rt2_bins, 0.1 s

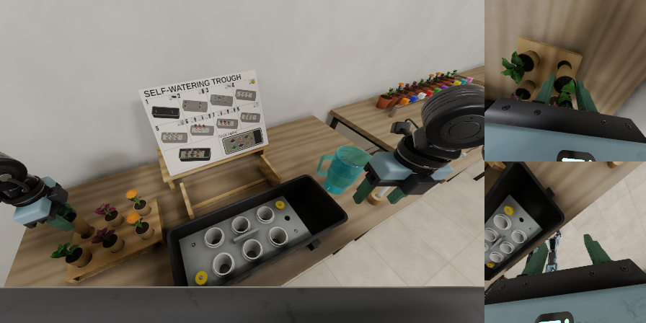R 350 -303 1073, 1 0 -100, 0 -100 0, 69. L 360 488 947, 0 0 -100, 87 49 0, 40. Base. Head 0 46. Camera 131 0 1414, 70 0 -72, 0 -100 0

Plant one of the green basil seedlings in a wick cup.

0 128 128 128 128 128 128 95 128 128 141 128 128 128 176 128 128 128 128 128
